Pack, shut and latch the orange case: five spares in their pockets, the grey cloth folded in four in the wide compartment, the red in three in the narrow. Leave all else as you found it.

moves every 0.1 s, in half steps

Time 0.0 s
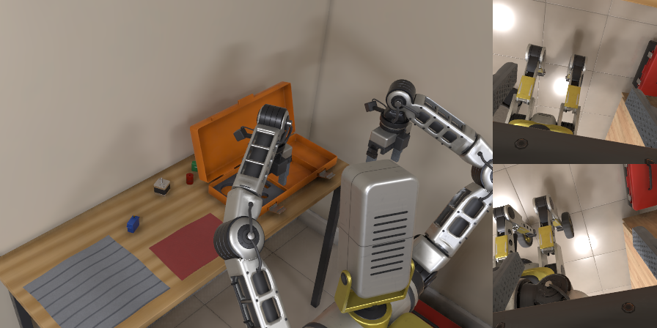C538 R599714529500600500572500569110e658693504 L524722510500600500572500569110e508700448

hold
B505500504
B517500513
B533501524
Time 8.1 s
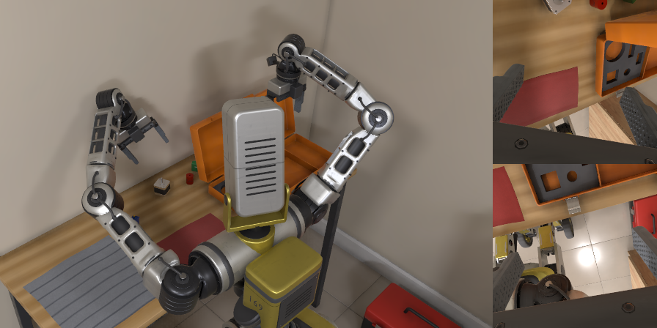C538 R538714584500600500572500569110e597693559 L444745578545588518576452543098e424732505

L516504514485474482496
L514504514485474482500
L514504514485474482497
L516504514485474482500
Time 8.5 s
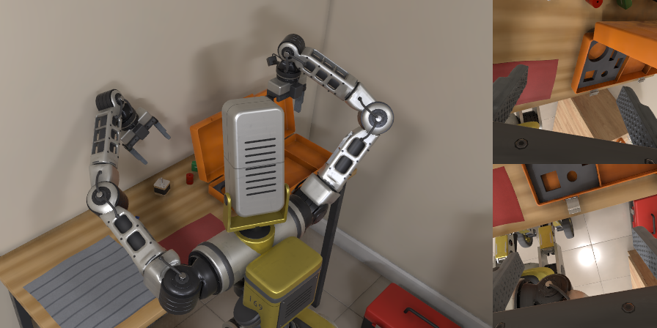C538 R538714584500600500572500569110e597693559 L447746581553583518559449563091e427733507

L516504514485474482500
L516504514485474482500
L516504514485474482496
L514504514485474480500
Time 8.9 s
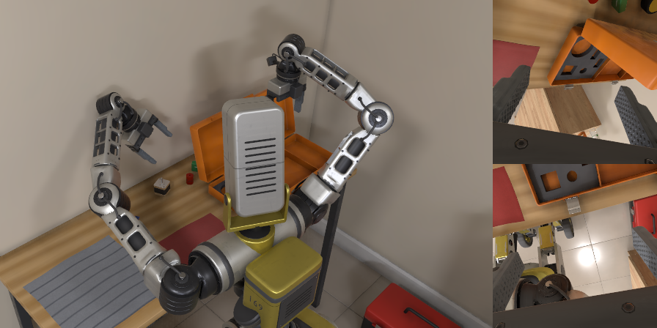C538 R538714584500600500572500569110e597693559 L451747584559578519541450577087e427735509

L514504514485474480497
L515504516485474482500
L515504516485474482500
L515504516485474482500
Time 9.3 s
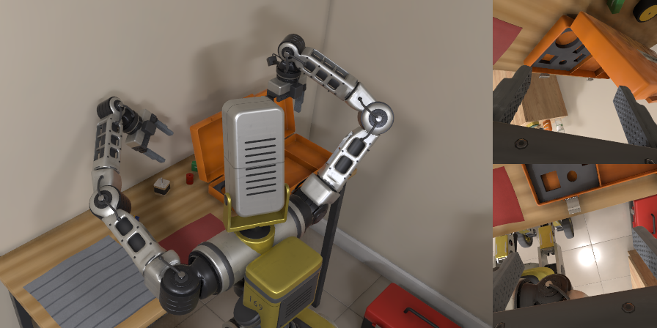C538 R539714584500600500572500569110e597693559 L454748588566571524514457589084e427738509

L514504514485474482495
L515502516485476482500
L515504516485476482500
L515504516485474482500
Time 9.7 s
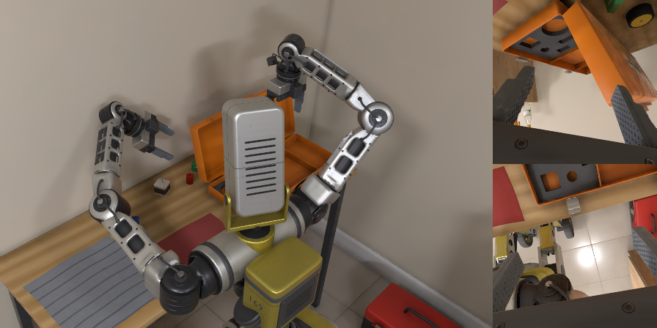C538 R539714584500600500572500569110e597693559 L458748591571565529492467594079e427741509

L512504514485474482496
L513504516485474480500
L515504516485474480497
L513504516485474482500
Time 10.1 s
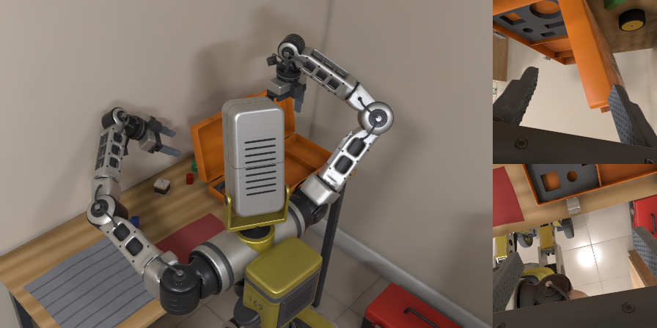C538 R538714584500600500572500569110e597693559 L460749594573559535472479594072e425745508

L513506516483474482500
L513504516483474482500
L513504516485474482496
L513504516485474482500
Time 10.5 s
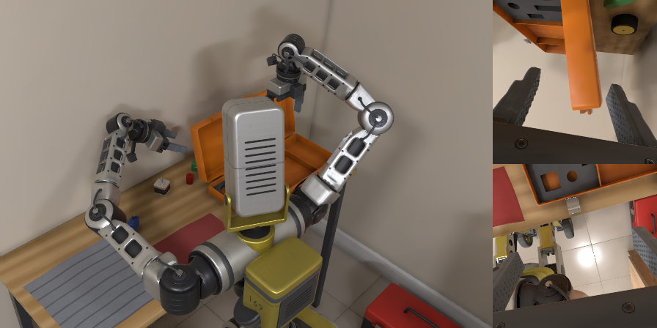C538 R538714584500600500572500569110e597693559 L463750598573553544450498586068e424748507

L513504516485474482497
L513504516485474482500
L511504517485474482500
L510504515487476484500
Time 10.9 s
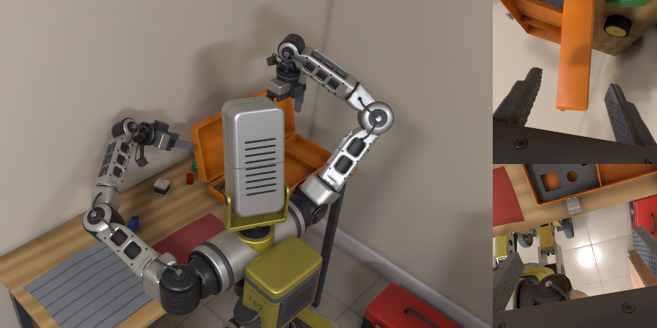C538 R538714584500600500572500569110e597693559 L466751602570549552435515574065e423750506

L508502513488480486500
L505502509490484487500
L505502507495488491503
L503502504497494496500
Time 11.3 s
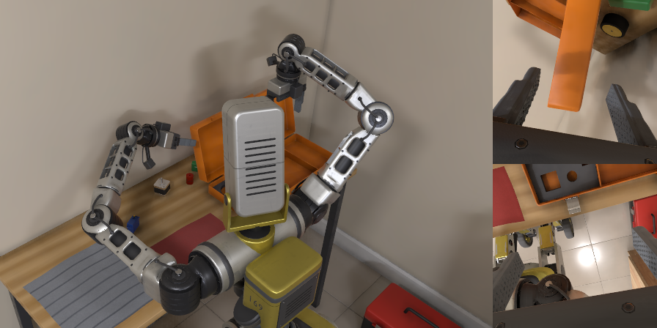C538 R538714584500600500572500569110e597693559 L467752604568547556429525565068e422751505

L500500502498498500494
L500500500500500500500
hold
hold
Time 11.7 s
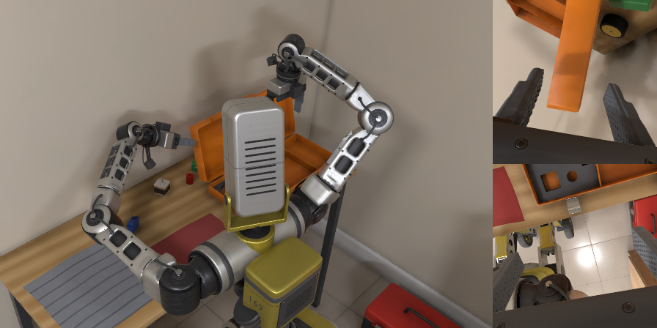C538 R538714584500600500572500569110e597693559 L467752604568547557428525565062e422751505

hold
L507504505
L516508512
L527514520500500500503
L534516525500500500497
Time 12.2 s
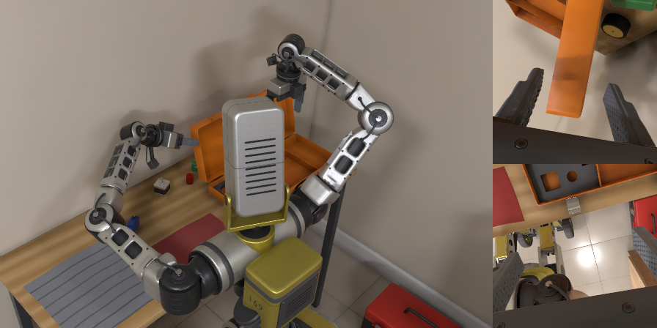C538 R538714584500600500572500569110e597693559 L470753606568547557429525565065e424752508

L536518527
L536518525500500500491
L529514520
L518510515502500502496
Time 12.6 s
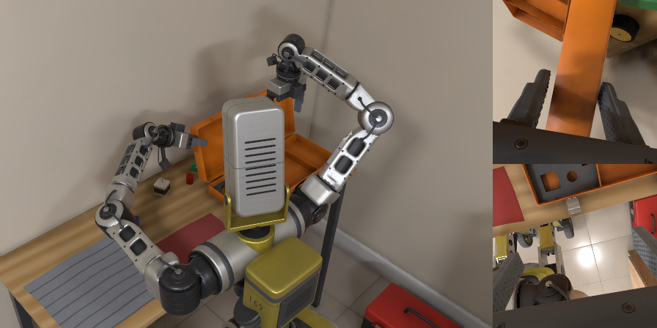C538 R538714584500600500572500569110e597693559 L477757611568547556429525565049e429752512

L513504504505502503500
L511498494505504503500
L512494488507506507500
L518492483511508508500
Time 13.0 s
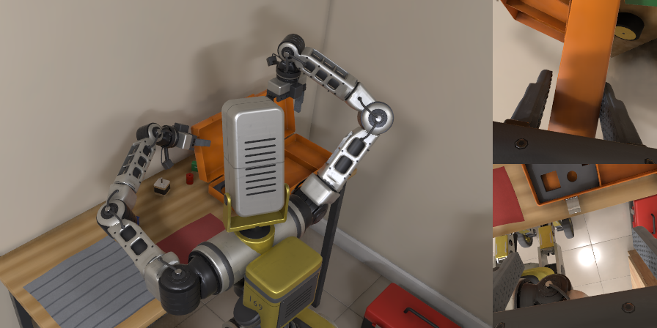C538 R538714584500600500572500569110e597693559 L480757611568547556430520568045e429753512

L521492481514508510500
L521492479514510512503
L523494478514510512500
L523496478514510512500
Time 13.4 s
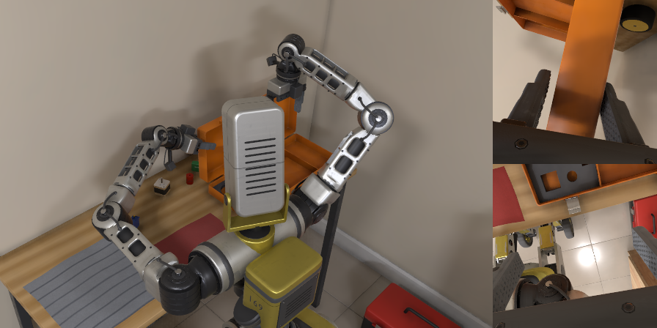C538 R538714584500600500572500569110e597693559 L485755606568546557433507574049e427753510

L521496479512510510500
L519498481512510510500
L514498486509508509500
L511500490507504505505
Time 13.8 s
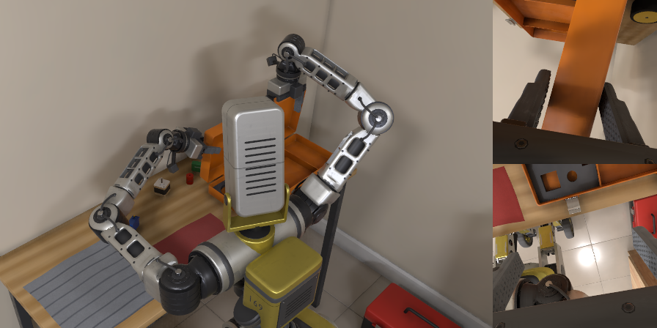C538 R538714584500600500572500569110e597693559 L489755602568547556438495579049e425753509

hold
L502500500500500500496
hold
hold
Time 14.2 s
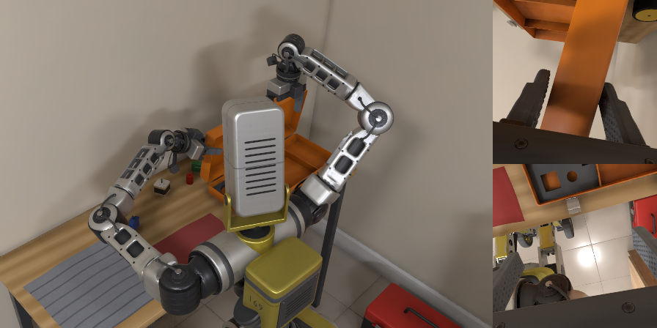C538 R538714584500600500572500569110e597693559 L490755602568547557439494579050e425753508

hold
hold
L505502495503504504500
L511504490507506507505
L518504485511508508500
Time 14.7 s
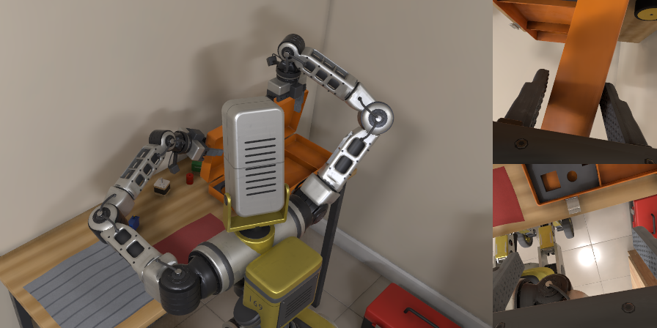C538 R538714584500600500572500569110e597693559 L491755601568547556441490580055e425753508

L521504481514510512500
L527506476516512514500
L529508475518514515500
L528510473521514517500
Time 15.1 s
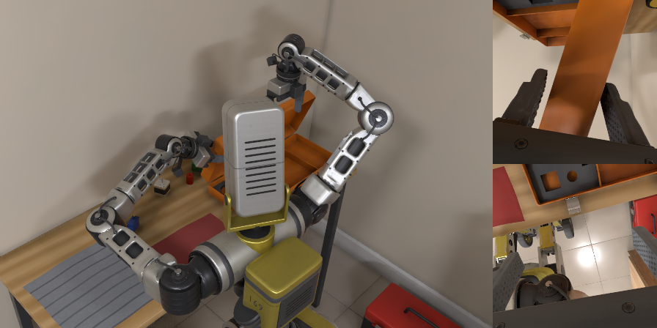C538 R538714584500600500572500569110e597693559 L496756597568547556448477582055e424754507

L526512474521514517505
L526514474521514517500
L527516476521514517500
L527516476521516517500
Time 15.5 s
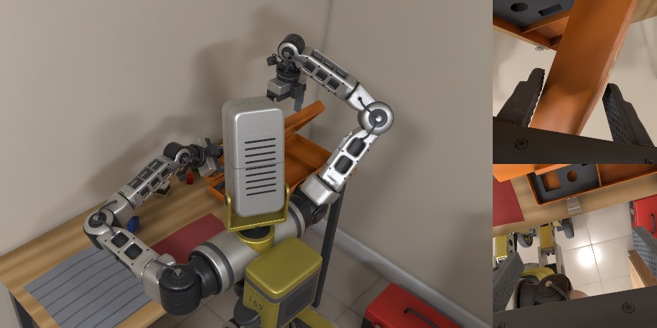C538 R538714584500600500572500569110e597693559 L502759591568547556461458582060e422755505

L525520476521516517500
L525522478521514517500
L523522480521514519500
L523524480523516519500
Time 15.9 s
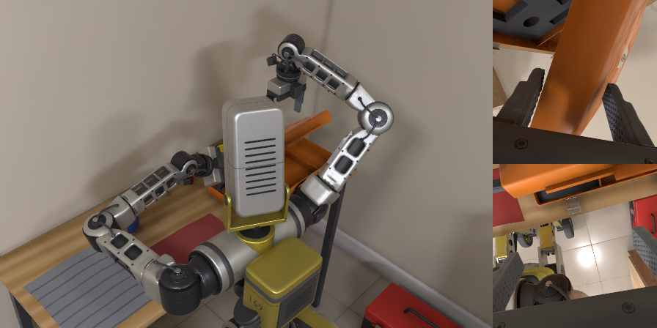C538 R538714584500600500572500569110e597693559 L508764585568547556479439576060e422757505

L523528478523516519504
L519528481521516517500
L516524485518514515497
L512518488514510512500
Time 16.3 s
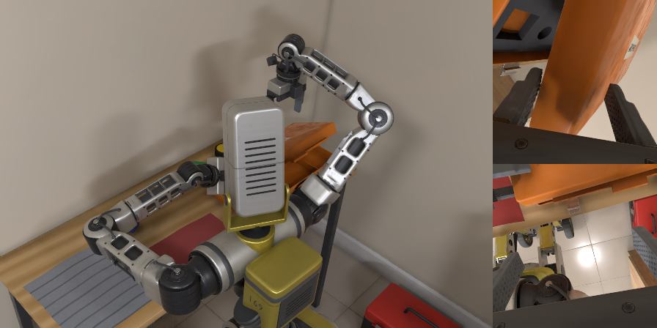C538 R538714584500600500572500569110e597693559 L512770581568547556497425566062e422759504

L509512493509506509500
L503506495505504503500
L502502498
L500500500
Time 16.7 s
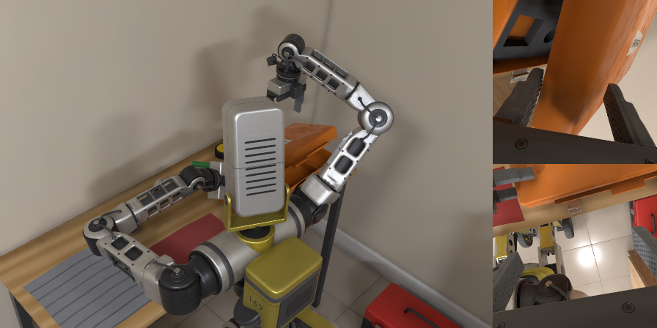C538 R538714584500600500572500569110e597693559 L513772580568547556502422563062e421760504

hold
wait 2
R497500509505500505500
R492500517509498509495
R488502526514496514500
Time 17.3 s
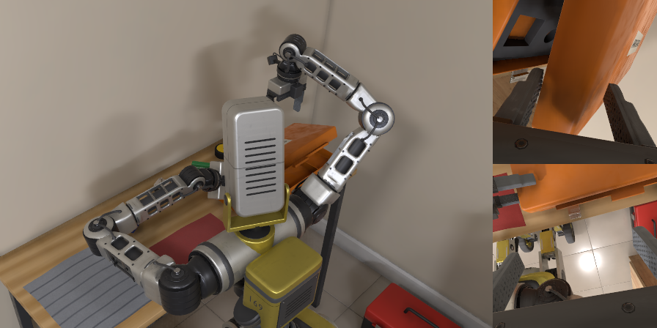C538 R538714586497600503572500570105e598694560 L513772580568547556502422563062e422760504

R485502535519496519495
R482502541522496525500
R480502543524496527496
R479500546524496527500
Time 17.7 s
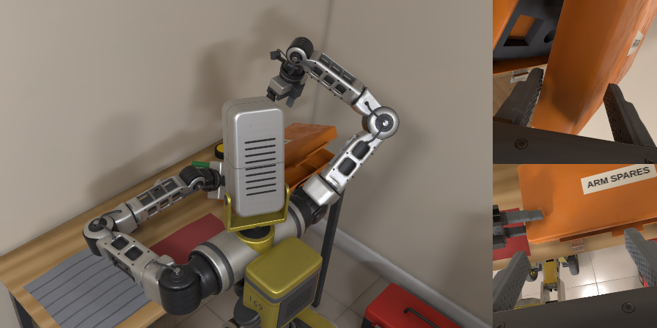C538 R534714594480596519569501572096e602699562 L513772580568547556502422563062e422760504

R479500546524496527496
R480500543524496525500
R483498537521496521500
R488498528517496518500
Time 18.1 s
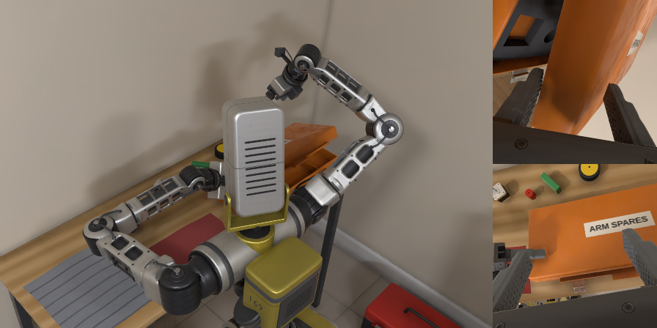C538 R530714604462586534567500574092e607707566 L513772580568547556502422563062e422760504

R491498520512498512500
R496500511
R498500502502500502503
R500500500
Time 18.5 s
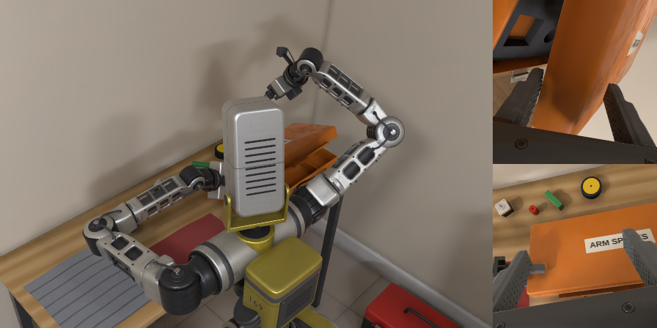C538 R528714606457582538566500575092e609710567 L513772580568547556502422563062e422760504

hold
R500500500500500500495
hold
hold
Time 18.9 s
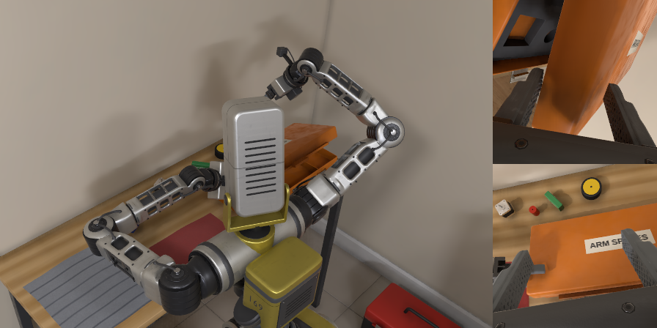C538 R528714606457582538566500575090e609710567 L513772580568547556502422563062e422760504

hold
hold
R496500499498502502500
R491502497493504507500
R483502494489506510500
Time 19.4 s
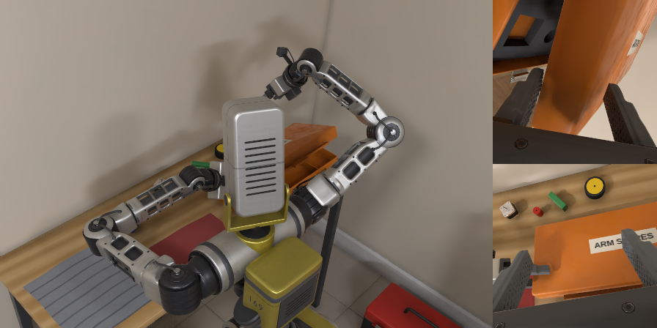C538 R527714606455582537567503574090e609710567 L513772580568547556502422563062e422760504

R477502493486508514500e497494496
R470502490481512519500
R466502487475516524500
R459502486472518527500
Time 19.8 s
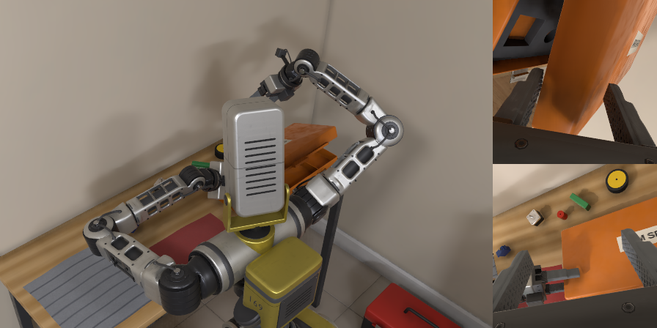C538 R520714603446579529572526564090e608709567 L513772580568547556502422563062e422760504

R455500483466520529500
R451498481458524531500
R448494479452528533500
R446492480447530534500
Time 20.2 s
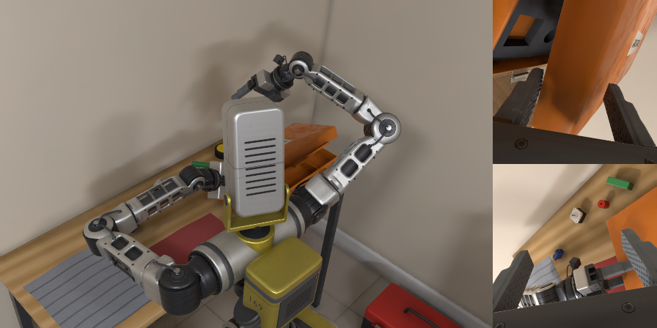C538 R509714599432572516572560535090e606708569 L513772580568547556502422563062e422760504

R446488480439532536500
R444484480432534534500
R445480484426534535500
R446478488420536534500
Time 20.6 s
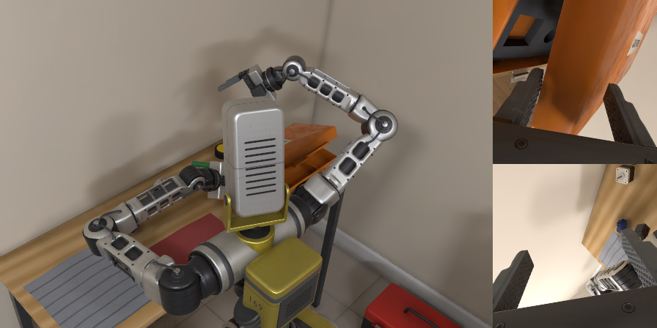C538 R497710596417556501554581479090e605708571 L513772580568547556502422563062e422760504

R450474493414538533500
R453470499410538532500
R457470509405536530500
R458470518401536529500e490500514
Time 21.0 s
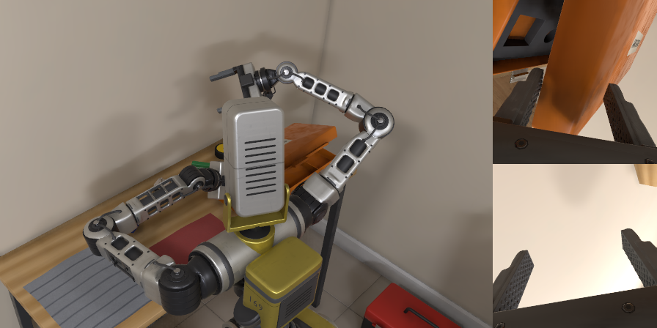C538 R487704596406533495523553418090e602707572 L513772580568547556502422563062e422760504

R463472526399536527500
R471476533397534528500e492502511
R476480540397534528500
R479484550399532527500e490504512
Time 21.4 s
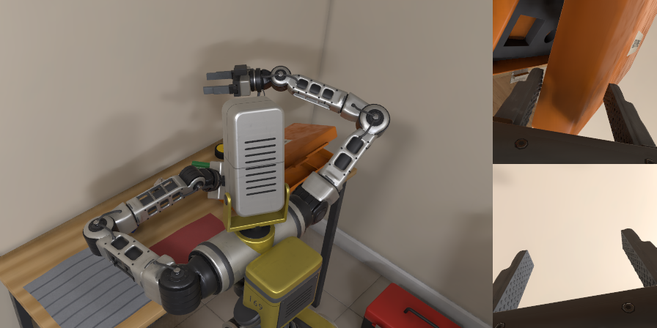C538 R480699604401512504494480402090e600706574 L513772580568547556502422563062e422760504

R484490553401530527500
R489498560401528527500
R493504562405528526500
R499510563411528528500
